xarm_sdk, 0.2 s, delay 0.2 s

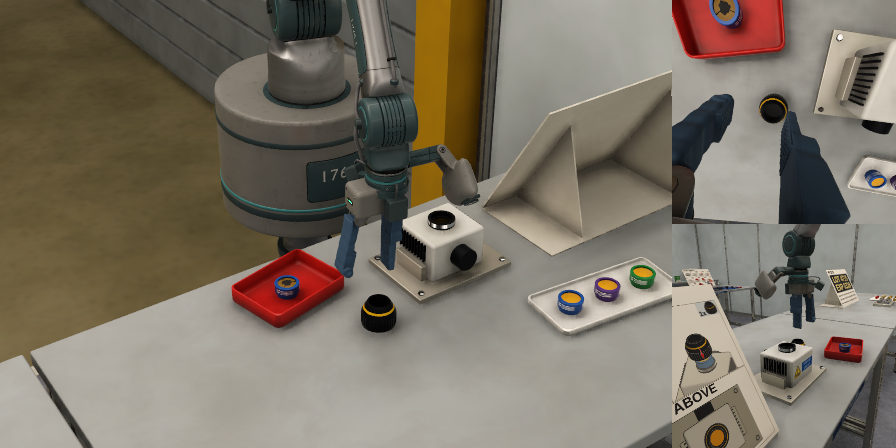R 553 -149 108, -1 0 -100, 10 99 -1, 60. Base. Camera 1738 -910 1082, -73 42 -54, 50 86 -1
arm.set_servo_cartesian([552.8, -148.9, 108.4, -179.7, -0.4, 174.1])
arm.set_gripper_position(570)
base.move(0.0, 0.0, 0.0)

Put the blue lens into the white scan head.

arm.set_servo_cartesian([614.2, -77.1, 108.5, -180.0, 0.0, 174.3])
arm.set_gripper_position(542)
base.move(-0.1, 0.2, 0.0)
